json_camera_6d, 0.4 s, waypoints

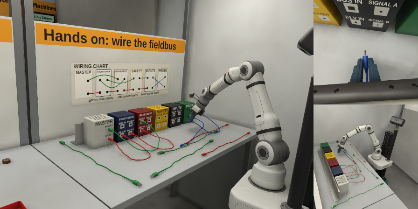R 226 107 1635, -46 78 42, 51 -16 85, 11. Base. Camera 510, 6 -98 -21
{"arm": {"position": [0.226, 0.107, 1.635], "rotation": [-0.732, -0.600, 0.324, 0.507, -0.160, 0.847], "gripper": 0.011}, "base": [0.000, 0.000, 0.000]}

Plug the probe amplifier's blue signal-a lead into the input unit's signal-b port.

{"arm": {"position": [0.205, 0.114, 1.678], "rotation": [-0.625, -0.627, 0.465, 0.671, -0.127, 0.730], "gripper": 0.000}, "base": [0.000, 0.000, 0.000]}
